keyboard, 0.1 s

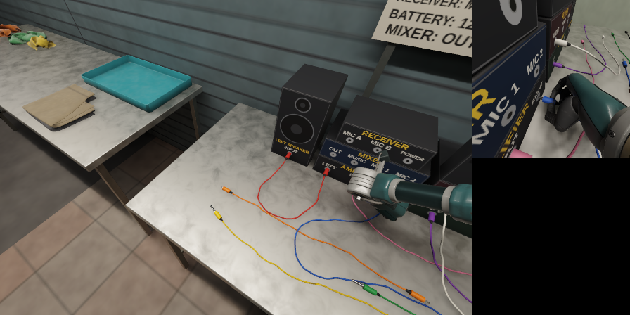R 488 627 364, 28 85 43, 84 0 -55, 1, tips 16 35 105, 19 58 108, 7 45 62, -10 43 55, -22 42 51. Base. Camera 653, 0 74 67, 100 0 0

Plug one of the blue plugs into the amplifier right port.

> d1 w2 x1
